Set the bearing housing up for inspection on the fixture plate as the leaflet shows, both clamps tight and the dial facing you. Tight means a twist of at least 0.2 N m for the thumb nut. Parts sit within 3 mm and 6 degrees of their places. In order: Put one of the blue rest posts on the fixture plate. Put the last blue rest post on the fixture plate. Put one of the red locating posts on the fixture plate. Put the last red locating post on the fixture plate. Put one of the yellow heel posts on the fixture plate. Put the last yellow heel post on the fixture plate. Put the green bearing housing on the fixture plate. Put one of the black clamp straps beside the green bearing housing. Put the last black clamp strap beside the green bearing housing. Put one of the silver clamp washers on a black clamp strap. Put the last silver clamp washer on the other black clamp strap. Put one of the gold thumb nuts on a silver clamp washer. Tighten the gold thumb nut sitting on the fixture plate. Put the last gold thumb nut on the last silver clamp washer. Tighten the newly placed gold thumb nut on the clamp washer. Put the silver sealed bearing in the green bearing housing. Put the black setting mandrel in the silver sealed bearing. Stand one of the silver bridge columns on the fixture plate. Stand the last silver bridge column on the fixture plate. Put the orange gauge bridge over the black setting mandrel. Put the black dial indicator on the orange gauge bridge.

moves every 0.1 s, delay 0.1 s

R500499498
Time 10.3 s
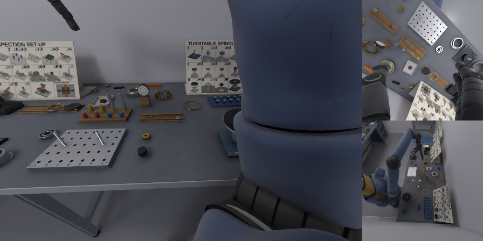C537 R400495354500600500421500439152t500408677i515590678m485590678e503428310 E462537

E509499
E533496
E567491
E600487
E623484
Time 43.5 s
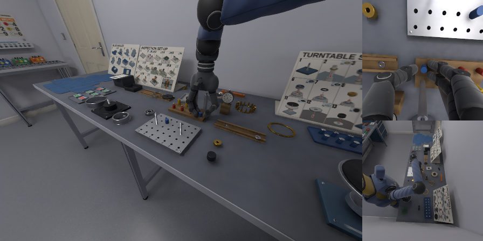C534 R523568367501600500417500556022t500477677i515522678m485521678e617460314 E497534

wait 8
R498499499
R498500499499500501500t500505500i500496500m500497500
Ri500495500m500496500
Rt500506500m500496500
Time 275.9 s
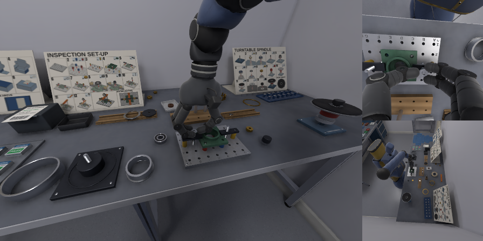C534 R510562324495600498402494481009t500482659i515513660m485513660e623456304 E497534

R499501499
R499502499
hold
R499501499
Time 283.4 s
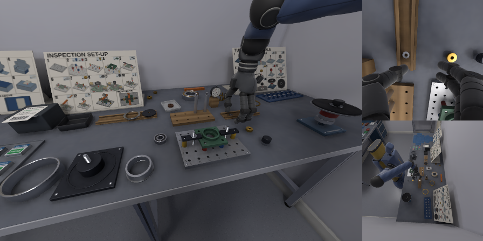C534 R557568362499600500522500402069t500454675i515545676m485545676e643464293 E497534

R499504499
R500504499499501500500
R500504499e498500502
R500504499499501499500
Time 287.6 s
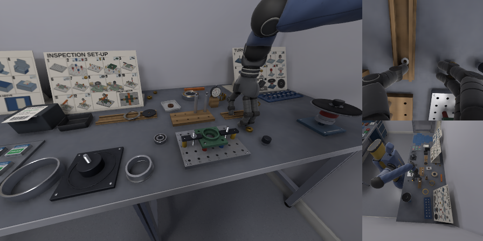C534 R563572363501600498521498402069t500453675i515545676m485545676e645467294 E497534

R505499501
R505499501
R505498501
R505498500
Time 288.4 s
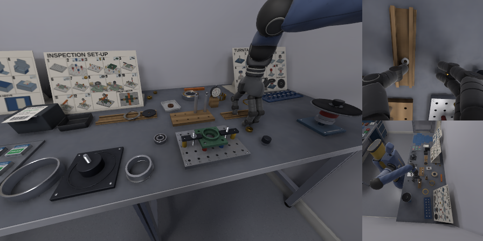C534 R568572364501600498521498402069t500453675i515545676m485545676e648468292 E497534

R505499500
R505498500
R505498500
R505498501
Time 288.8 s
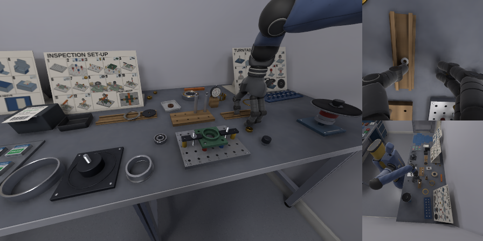C534 R570573365501600498521498402069t500453675i515545676m485545676e648468291 E497534

R505499501
R505499500
R504498500
R504498500
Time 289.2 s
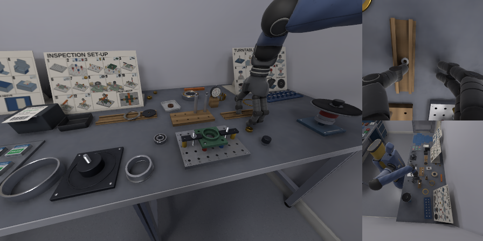C534 R573573365501600498521498402069t500453675i515545676m485545676e650469290 E497534

R503499500
hold
hold
hold
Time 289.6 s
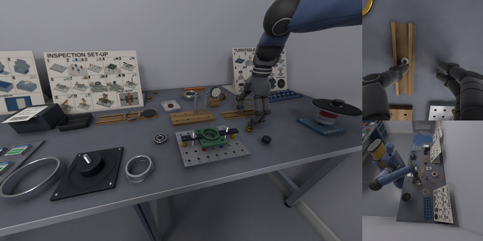C534 R575573366501600498521498402069t500453675i515545676m485545676e650470290 E497534

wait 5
R502498500
R506498500
R509499501
R512499502
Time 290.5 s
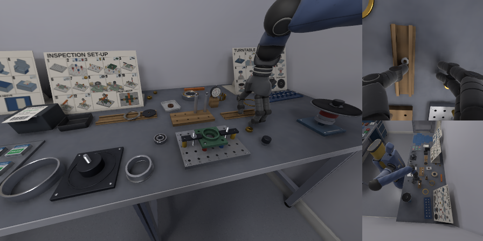C534 R575572366501600498521498402069t500453675i515545676m485545676e651470289 E497534

R517498504
R521497504e508505493
R526498505
R531498506
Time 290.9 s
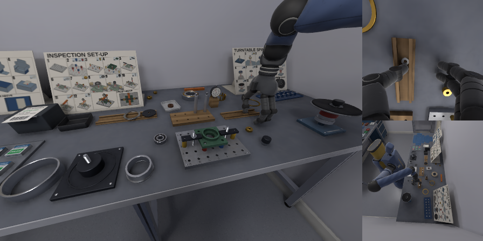C534 R583572367501600498521498402069t500453675i515545676m485545676e654472287 E497534

R537498507e513510490
R539499508
R535499507
R530498506
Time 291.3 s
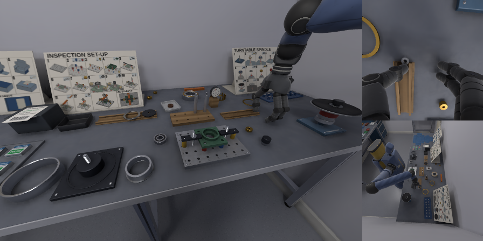C534 R598572370500600498521498402069t500453675i515545676m485545676e659476282 E497534

R519490506e500498496
R508483507t500503495i500496494m500496494
R498482510t500508490i500488484m500488484
R493487513t500511485i500489485m500489485
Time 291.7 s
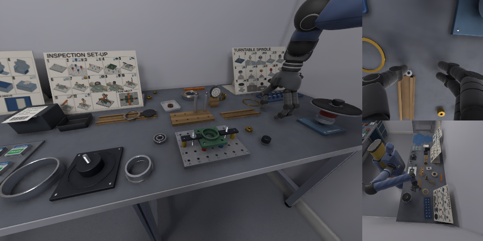C534 R607569373500600498521498402067t500454674i515544675m485544675e660476280 E497534

R492493514t500511488i500490490m500490490
R492497512501501500500i500492497m500492497
R493499509i500494499m500496499
R495500506t500502500i500496500m500496500
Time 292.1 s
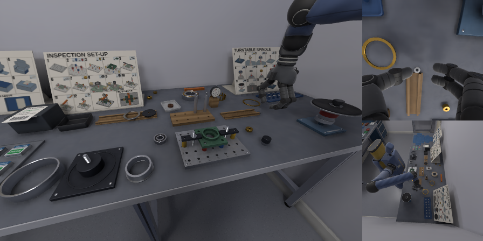C534 R605566379501600498520498402039t500468659i515530660m485530660e656473284 E497534

R497500503501500500500t500499503i500500501m500499500
R498499501t500499500i500497499m500496499
Rt500504500i500499500m500499500
Rt500503498m500499499
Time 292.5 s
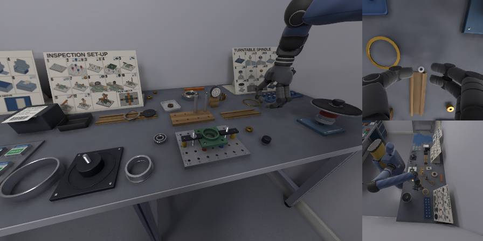C534 R603566381501600499520499402036t500468660i515526660m485526660e655473286 E497534

Rt500504499i500499500m500499500
Rt500501499i500499500
Rt500502500i500498500m500498500
Rt500501500i500501500m500501500
hold
Rt500497500i500505500m500505500
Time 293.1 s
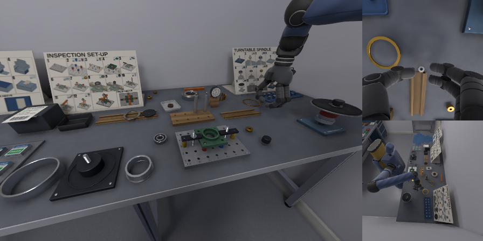C534 R603566381501600500520499402029t500473658i515524660m485524660e655473286 E497534

R499501498500501500500t500493500i500507500m500507500
R498505496500502500500
R497507496500503500500i500504500
R496506496501504500500
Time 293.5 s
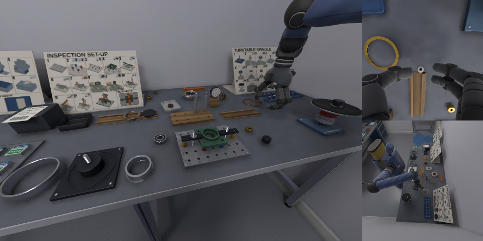C534 R603568381501600499519499402041t500467658i515531660m485531660e656474286 E497534

R496506495501504501500
R496507495500504501500e505505499
R496507496
R495506497500501500500
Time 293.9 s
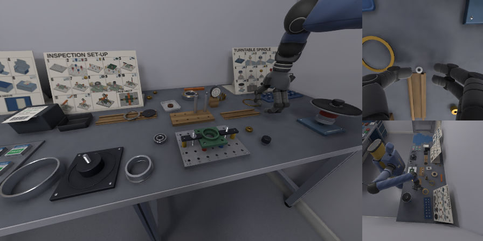C534 R602572379500600500512500401044t500466658i515532660m485532660e658476285 E497534

R496505496
R497504496
R498502497
hold
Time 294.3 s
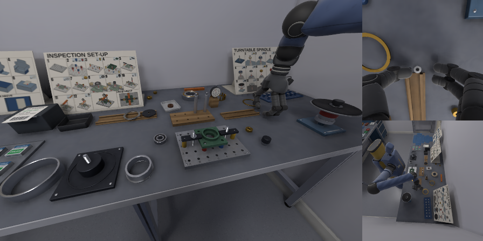C534 R600574378500600500512500401044t500466658i515532660m485532660e658477286 E497534

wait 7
R498499500
R497500500499501499500
R497502499
R498503499
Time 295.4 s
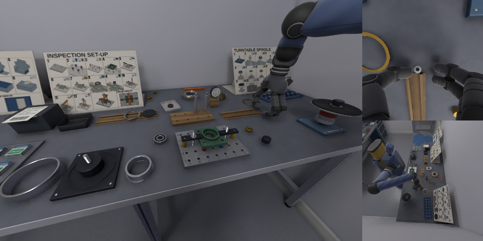C534 R600575378500600499511499401044t500466658i515532660m485532660e658477287 E497534

R499503499
R499503499
R499502499
R499501499
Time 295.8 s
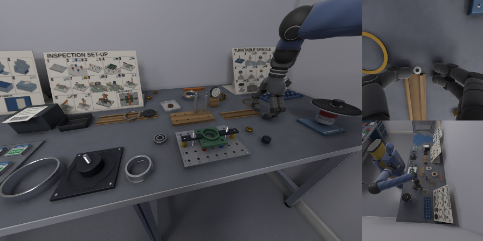C534 R600577378500600499511499401044t500466658i515532660m485532660e658478287 E497534

R499500499
R499500499
hold
R500500499
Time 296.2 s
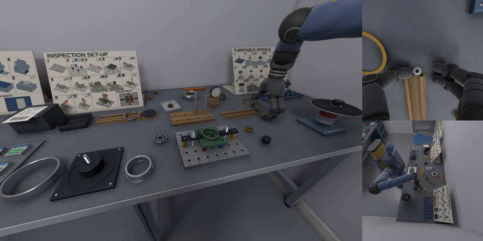C534 R600578378500600499511499401044t500466658i515532660m485532660e658478288 E497534

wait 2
Rt500499501i500499500
Rt500500501i500498500m500498500
hold
Rt500503500
R499499499t500503499
hold
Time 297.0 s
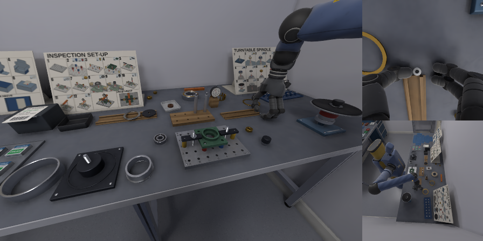C534 R600578378500600499511499401042t500466659i515530660m485530660e658478288 E497534

Rt500500501i500501500m500501500
R499498498t500499501
R499498497t500500501i500500501m500500501
Rt500502499i500498500m500498500
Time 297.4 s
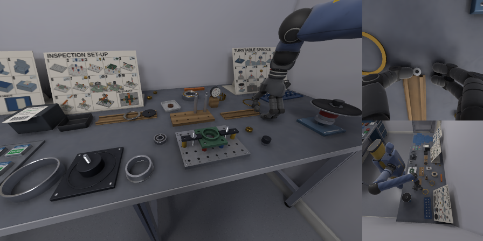C534 R600578378500600499511499401040t500468658i515531660m485531660e658478287 E497534

R500498498t500503499
R500498498t500503499i500497499m500497499
R500498498
R500499498t500499500i500500501m500500501
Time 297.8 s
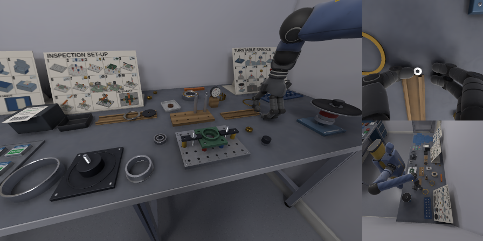C534 R600578377500600499511499401036t500470658i515529660m485529660e659478287 E497534

R500499498t500500501i500499500m500499500
R500499497t500502500i500498500m500498500
Rt500504501i500495500m500496500
R499498498t500501500i500499500m500499500
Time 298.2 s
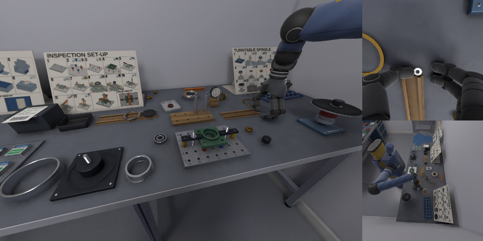C534 R600578377500600499511499401034t500471658i515528660m485528660e659479286 E497534

R499498498t500502500i500498500m500498500
R500498498t500502499m500498499
R501498498t500502499
R501499497t500503500i500496500m500496500
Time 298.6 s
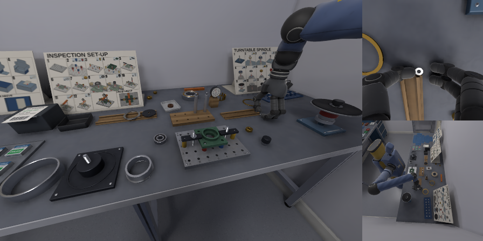C534 R601578376500600499511499401029t500474658i515525660m485525660e660479286 E497534

R500499497t500500501i500499500m500500501
hold
Ri500499500m500500501
Rt500502499i500498499m500498499
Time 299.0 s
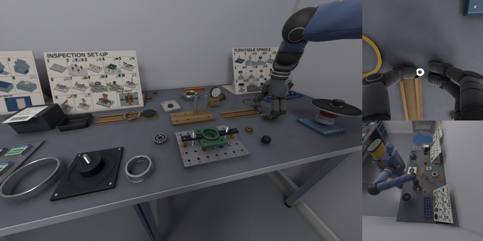C534 R601578376500600499511499401026t500475659i515523660m485524660e660479285 E497534

Rt500500499i500500501m500499500
Rt500502499i500499500m500498499
Rt500503499i500498499m500498499
Rt500500501i500499499m500499500
Rt500502500i500498500m500499500
Rt500499501i500501501m500501501
